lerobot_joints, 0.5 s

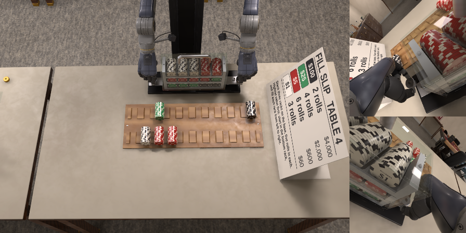R joints 21 -46 -20 122 -11 -42 -6, 276 -143 40, 0 0 -100, 100 1 0, 18, tips 14 24 124, 15 68 125, 7 45 64, -10 42 57, -22 41 52. L joints -24 -42 18 126 4 -49 12, 290 225 60, 0 0 -100, -100 0 0, 13, tips 16 -27 124, 15 -66 125, 6 -45 63, -11 -43 56, -22 -41 51. Torso joints 701. Base. Camera 1061 -5 1303, -43 -3 -90, -1 100 -3
{"right_j1.pos": 20.9, "right_j2.pos": -45.6, "right_j3.pos": -20.1, "right_j4.pos": 122.3, "right_j5.pos": -10.7, "right_j6.pos": -41.8, "right_j7.pos": -5.9, "right_grip.pos": 19, "right_thumb_x.pos": 14.4, "right_thumb_y.pos": 23.6, "right_thumb_z.pos": 124.1, "right_index_x.pos": 14.9, "right_index_y.pos": 68.2, "right_index_z.pos": 125.0, "right_middle_x.pos": 6.7, "right_middle_y.pos": 44.6, "right_middle_z.pos": 64.4, "right_ring_x.pos": -10.1, "right_ring_y.pos": 41.9, "right_ring_z.pos": 57.3, "right_little_x.pos": -22.0, "right_little_y.pos": 41.1, "right_little_z.pos": 52.1, "left_j1.pos": -23.6, "left_j2.pos": -42.2, "left_j3.pos": 17.9, "left_j4.pos": 126.0, "left_j5.pos": 4.4, "left_j6.pos": -48.8, "left_j7.pos": 12.3, "left_grip.pos": 14, "left_thumb_x.pos": 16.3, "left_thumb_y.pos": -26.8, "left_thumb_z.pos": 123.9, "left_index_x.pos": 15.4, "left_index_y.pos": -65.8, "left_index_z.pos": 125.0, "left_middle_x.pos": 6.4, "left_middle_y.pos": -44.7, "left_middle_z.pos": 62.7, "left_ring_x.pos": -10.5, "left_ring_y.pos": -43.0, "left_ring_z.pos": 55.8, "left_little_x.pos": -21.9, "left_little_y.pos": -41.5, "left_little_z.pos": 51.0, "t1.pos": 701.4, "forward.pos": 0.0, "left.pos": 0.0, "turn_left.pos": 0.0}

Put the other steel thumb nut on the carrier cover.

{"right_j1.pos": 20.9, "right_j2.pos": -45.6, "right_j3.pos": -20.1, "right_j4.pos": 122.3, "right_j5.pos": -10.8, "right_j6.pos": -41.9, "right_j7.pos": -6.0, "right_grip.pos": 5, "right_thumb_x.pos": -0.7, "right_thumb_y.pos": 34.2, "right_thumb_z.pos": 124.4, "right_index_x.pos": 30.7, "right_index_y.pos": 58.1, "right_index_z.pos": 124.8, "right_middle_x.pos": 6.7, "right_middle_y.pos": 44.5, "right_middle_z.pos": 67.5, "right_ring_x.pos": -10.0, "right_ring_y.pos": 41.6, "right_ring_z.pos": 60.3, "right_little_x.pos": -21.1, "right_little_y.pos": 40.9, "right_little_z.pos": 54.4, "left_j1.pos": -23.6, "left_j2.pos": -42.2, "left_j3.pos": 17.9, "left_j4.pos": 126.0, "left_j5.pos": 4.4, "left_j6.pos": -48.9, "left_j7.pos": 12.3, "left_grip.pos": 0, "left_thumb_x.pos": 17.8, "left_thumb_y.pos": -39.8, "left_thumb_z.pos": 120.8, "left_index_x.pos": 17.5, "left_index_y.pos": -53.1, "left_index_z.pos": 121.6, "left_middle_x.pos": 6.4, "left_middle_y.pos": -44.7, "left_middle_z.pos": 62.6, "left_ring_x.pos": -10.8, "left_ring_y.pos": -43.4, "left_ring_z.pos": 55.5, "left_little_x.pos": -21.3, "left_little_y.pos": -40.8, "left_little_z.pos": 51.1, "t1.pos": 701.4, "forward.pos": -0.2, "left.pos": 0.0, "turn_left.pos": 0.0}
